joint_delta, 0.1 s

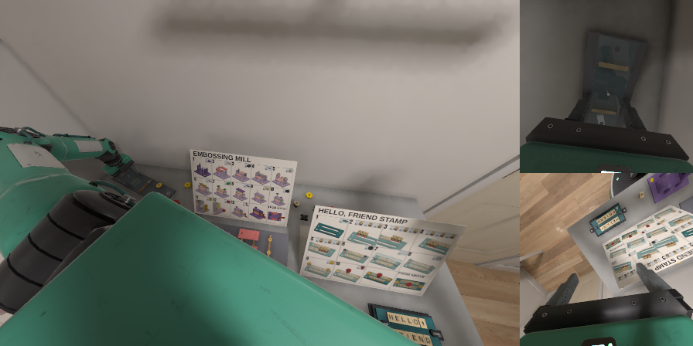R joints 47 77 -24 126 -83 115 -134, 406 -409 410, 0 0 -100, 0 100 0, 110. L joints 16 85 -67 50 125 -49 -138, 269 880 27, 1 0 -100, 100 4 1, 57. Torso joints 758. Base. Head 29 52. Camera 119 38 742, 54 30 -78, 48 -88 0

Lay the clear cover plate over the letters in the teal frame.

R500501500500500500500500 L500508501508500497502490 B500500500
